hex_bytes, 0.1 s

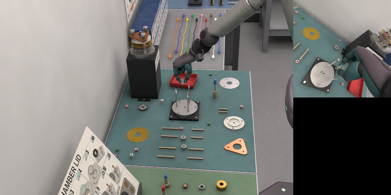R 70 1012 1463, 1 100 0, -98 1 22, 0, tips 15 36 124, 16 58 125, 7 45 63, -10 42 56, -22 42 51. Base. Camera 1180, -5 60 80, 100 8 0

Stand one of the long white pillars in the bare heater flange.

82184A81F800800800FFF800800800800800800800800800800800800800800800800800800
